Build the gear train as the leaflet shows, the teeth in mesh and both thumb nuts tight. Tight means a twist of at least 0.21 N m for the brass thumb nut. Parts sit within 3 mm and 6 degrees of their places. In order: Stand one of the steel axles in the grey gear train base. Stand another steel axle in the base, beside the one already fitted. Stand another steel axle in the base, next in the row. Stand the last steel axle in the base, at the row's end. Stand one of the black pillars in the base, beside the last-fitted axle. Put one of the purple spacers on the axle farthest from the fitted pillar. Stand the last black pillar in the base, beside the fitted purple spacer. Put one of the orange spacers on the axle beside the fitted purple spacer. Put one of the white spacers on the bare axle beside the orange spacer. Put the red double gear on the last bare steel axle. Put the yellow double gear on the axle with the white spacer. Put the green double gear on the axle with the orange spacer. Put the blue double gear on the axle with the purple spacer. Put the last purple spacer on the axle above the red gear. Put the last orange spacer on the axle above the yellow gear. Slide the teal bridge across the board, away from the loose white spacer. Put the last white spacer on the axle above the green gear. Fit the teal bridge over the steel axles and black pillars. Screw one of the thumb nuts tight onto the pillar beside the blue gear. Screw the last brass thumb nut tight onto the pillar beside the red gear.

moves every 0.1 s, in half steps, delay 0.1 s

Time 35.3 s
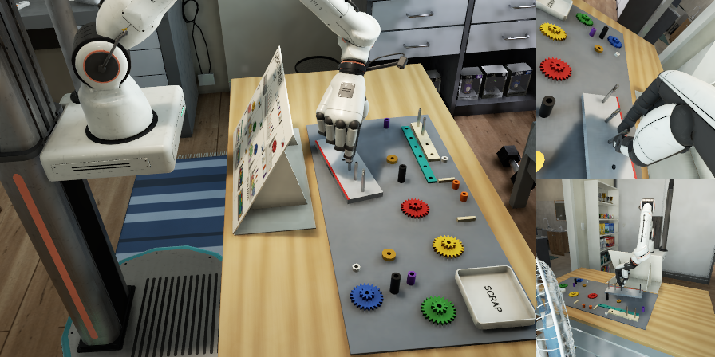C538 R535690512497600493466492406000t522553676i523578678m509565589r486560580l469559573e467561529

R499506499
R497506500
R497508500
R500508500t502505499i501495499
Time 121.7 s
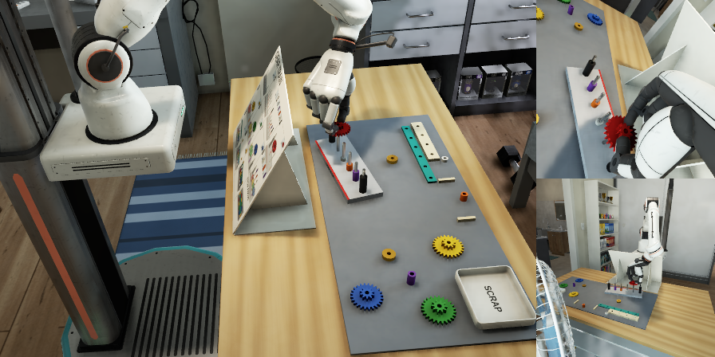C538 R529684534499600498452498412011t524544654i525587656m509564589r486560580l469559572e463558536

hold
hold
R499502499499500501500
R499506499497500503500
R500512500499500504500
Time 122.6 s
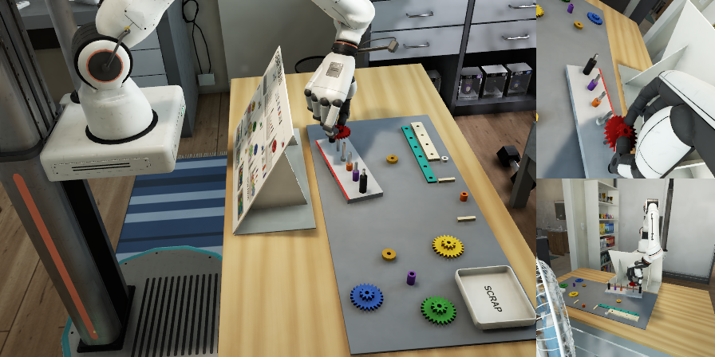C538 R529687533496600497452496412011t524544654i525587656m509564589r486560580l469559572e465561536

R499508499
R499508499
R499510499
R497512497
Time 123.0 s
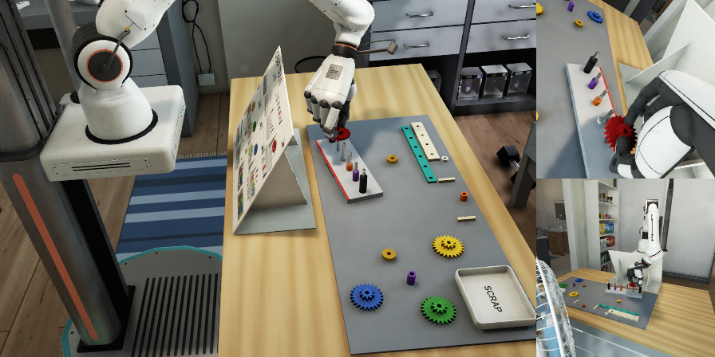C538 R529688533496600497452496412011t524544654i525587656m509564589r486560580l469559572e466562537

R497512497
R499512499
R499512499
R499512499
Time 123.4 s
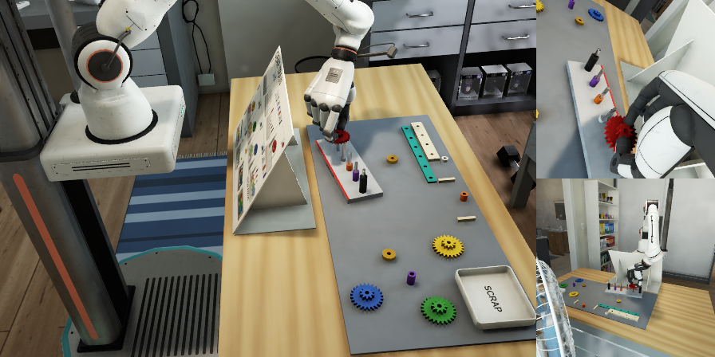C538 R529691533496600497452496412011t524544654i525587656m509564589r486560580l469559572e466563537

R499512499
R499512499
R501512499
R500512497
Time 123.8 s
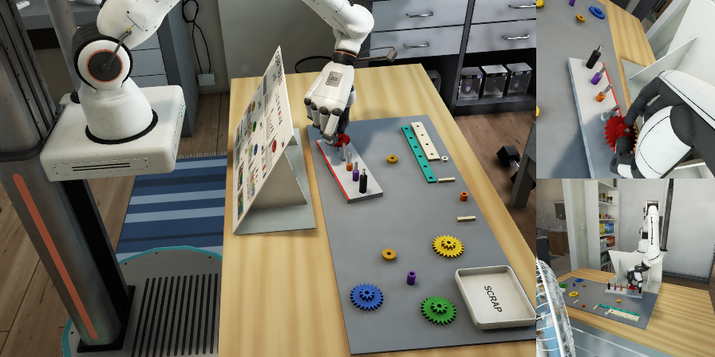C538 R529693533496600497452496412011t524544654i525587656m509564589r486560580l469559572e467564537

R497512497
R497510497
R499510499
R499512499
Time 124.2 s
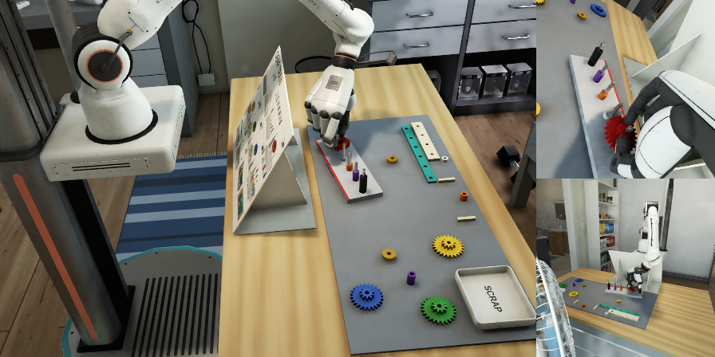C538 R529696533496600497452496412011t524544654i525587656m509564589r486560580l469559572e468566538

R497512500t501504499r499501499
R496512499
R497512497
R499512499
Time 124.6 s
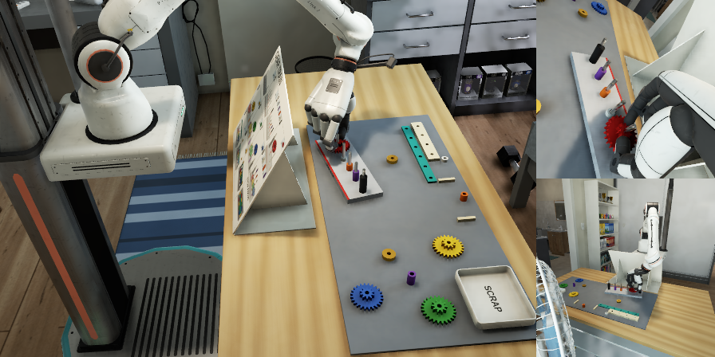C538 R529698533496600497452496412011t525544654i525587656m509564589r485561579l469559572e469567538

R499512499
R499510499t500502499i500498499
R499508499t500499500i500499500
Ri500501500
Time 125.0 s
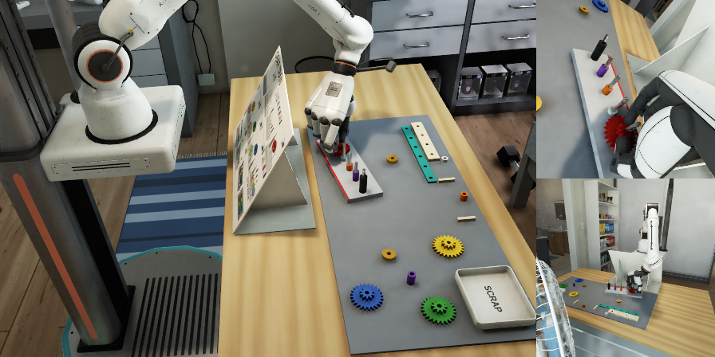C538 R529700533496600497452496412011t525544654i525587656m509564589r485561579l469559572e470568538

Rt500498500i500502500
Rt500498500i500503500
Rt500497500i500503500
Rt499496500i499505500m500498506r500498505l501497503
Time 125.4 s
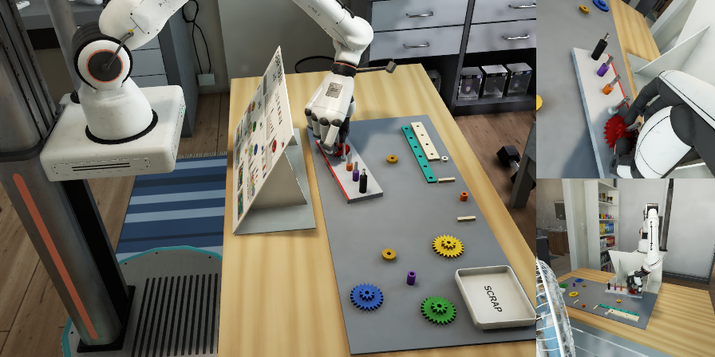C538 R529701533496600497452496412014t525541654i525589656m509564589r485561579l469559572e470569538

Rt500497500m500497510l501496505
Rt500499500i499503500m500498512r501496506l501497508
R497496497m500500509r500499507l501499506
R498478496m500501506l501499504
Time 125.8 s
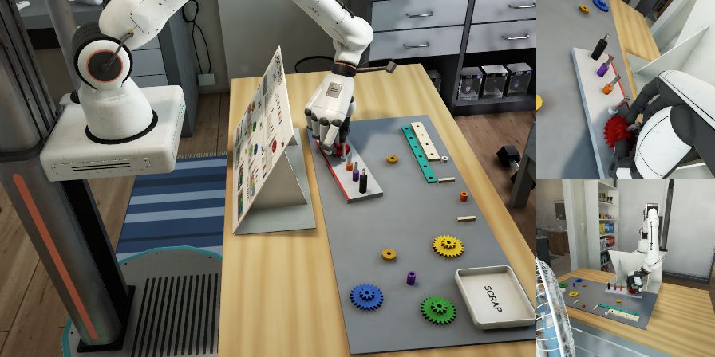C538 R529701533496600497452496412019t524538654i524594657m509561598r486558585l469555577e470569538

R501454490r500500506l501500503
R509432481500498500500m500500502r500500503l501500503
R518428465500494500500r500500503
R533440441500490500500l500500502
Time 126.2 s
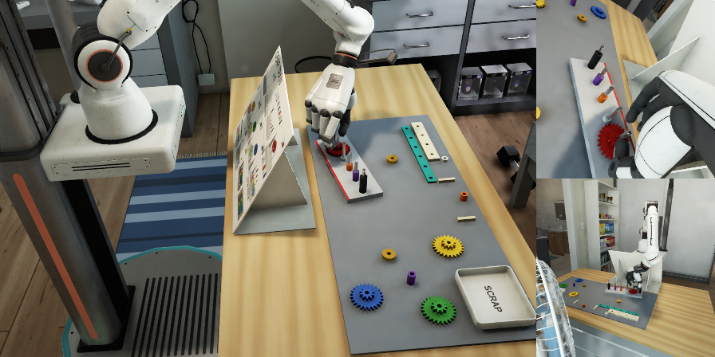C538 R530689531497600498453496412019t524538654i524595657m509562605r486557592l470555583e466561535

R543460420500488500500
R551482409500486500500
R553496407499484499500
R551500406499484499500
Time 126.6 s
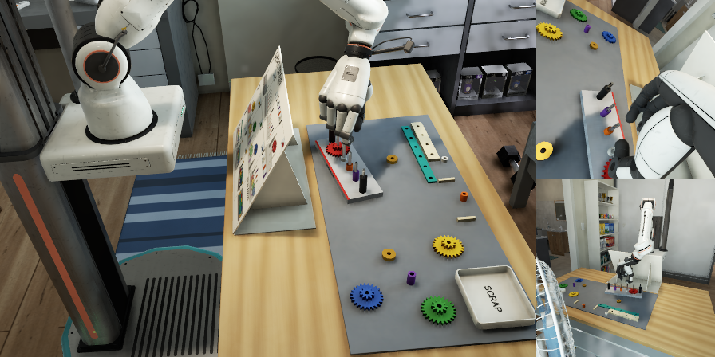C538 R539682517497600498461497408019t524538654i524595657m509562605r486557593l470555585e466559528

R546500409499484499500t500498500i500502500
R548498406498484496500
R550500405498484496500
R550500405500484497500
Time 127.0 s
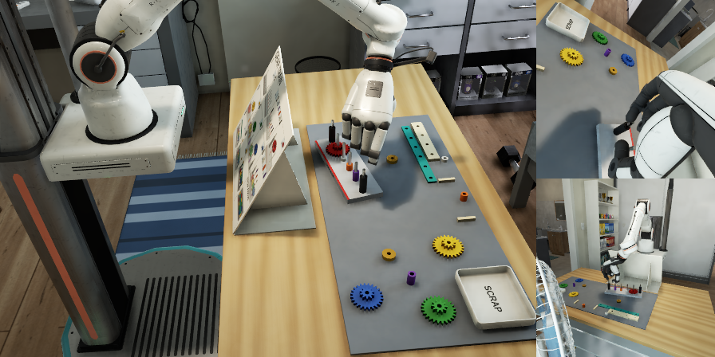C538 R550682497497600498472497404021t524537654i524596657m509562605r486557594l470555585e470561520

R550504407500484497500
R551502406498482496500
R550502407498484496500
R548502406498484496500
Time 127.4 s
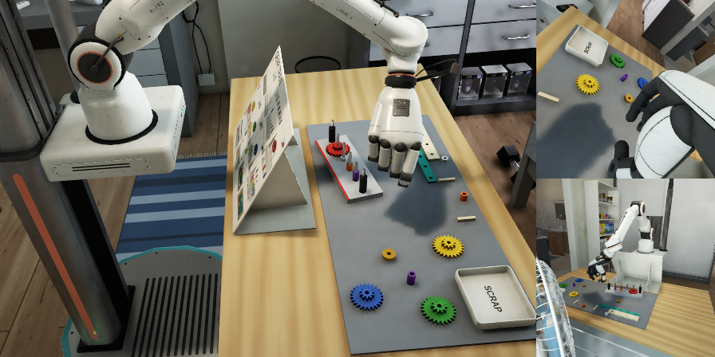C538 R561682476498600498485498401022t524536654i524597657m509562605r486557594l470555585e473565510

R548504406500484497500
R549504409500484497500
R547512413498484496500
R538536432498488496500
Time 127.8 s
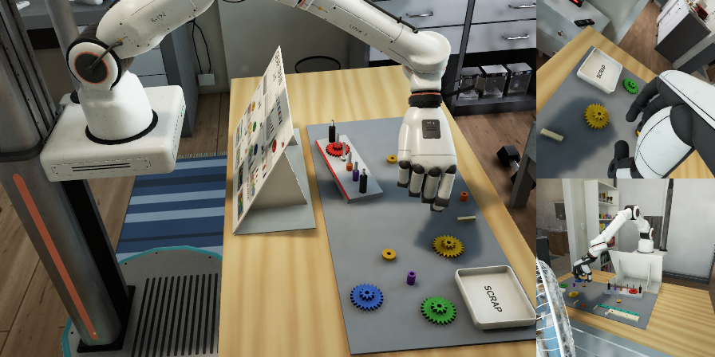C538 R572682456498600499496499400022t524536654i524597657m509562605r486557594l470555585e477573501

R529554451498492496500
R516554474498494496500
R505538488
R501518499
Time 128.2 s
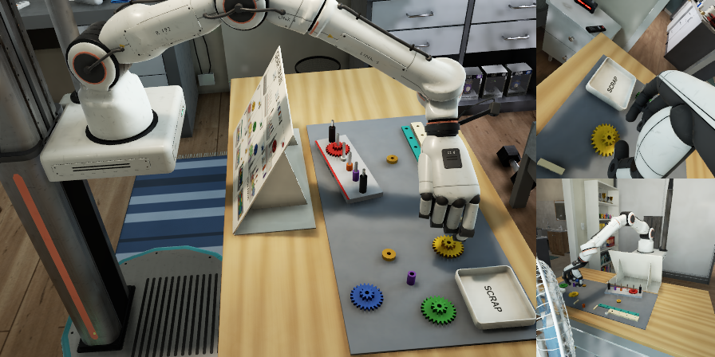C538 R579692445499600499504499400022t524536654i524597657m509562605r486557594l470555585e481584495

hold
hold
hold
hold
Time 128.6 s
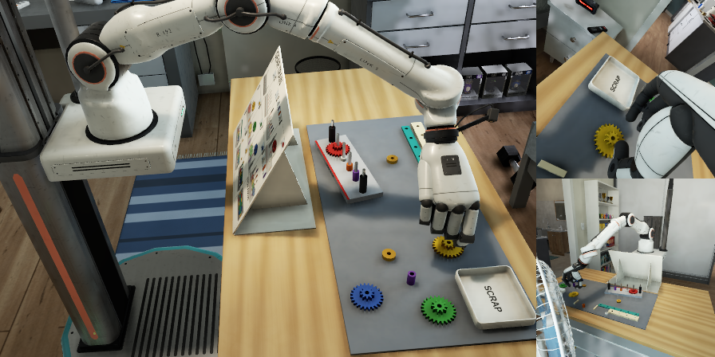C538 R579693444500600498504498400022t524536654i524597657m509562605r486557594l470555585e481584495

hold
R497502503
hold
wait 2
R497512500
